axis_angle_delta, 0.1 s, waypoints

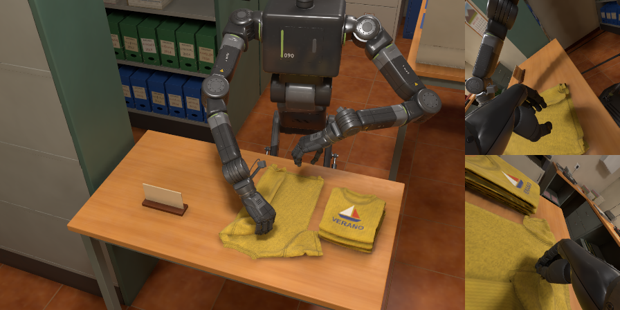R 617 -40 26, 0 0 -100, 53 85 0, 0, tips 16 47 124, 23 53 126, 4 50 127, -12 47 122, -27 49 109. L 366 65 119, 1 -11 -99, -5 99 -11, 30, tips 15 -24 124, 21 -69 125, 4 -69 125, -13 -69 122, -27 -71 109. Base. Camera 1717 157 1260, -75 -20 -64, -22 98 -5

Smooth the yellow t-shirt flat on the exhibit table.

right position: -0.4 -0.3 0.0; rotation: -0.17 0.98 0.10 0.1; thumb: 0.6 4.1 -2.7; index: -0.5 -2.7 -1.4; middle: 0.2 -1.6 -0.9; ring: 0.0 0.0 0.0; little: 0.0 0.0 0.0
left position: -0.5 -1.7 -0.8; rotation: -0.57 -0.08 0.82 1.0; gripper: 3.0; thumb: 0.0 0.0 0.0; index: 0.0 0.0 0.0; middle: 0.0 0.0 0.0; ring: 0.0 0.0 0.0; little: 0.0 0.0 0.0
